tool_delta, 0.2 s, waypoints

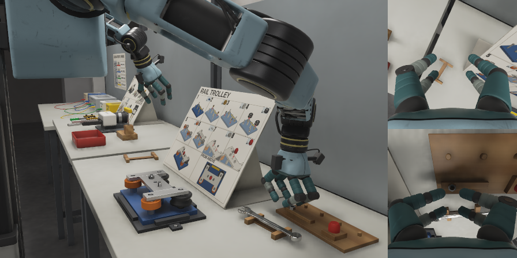R 209 328 742, -8 100 -4, 43 0 -90, 20, tips 19 -18 109, 19 18 109, -19 18 109, -19 -18 109. L -126 128 1227, 30 88 36, 77 0 -64, 56, tips 19 36 131, 19 -36 131, -19 -36 131, -19 36 131. Base. Camera 353, 0 19 98, 100 0 0

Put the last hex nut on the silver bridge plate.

R501500511500500499501t500500500i500500500m500500500r500500500 L500500499499500500500t500500500i500499500m500499500r500500500 B500500499
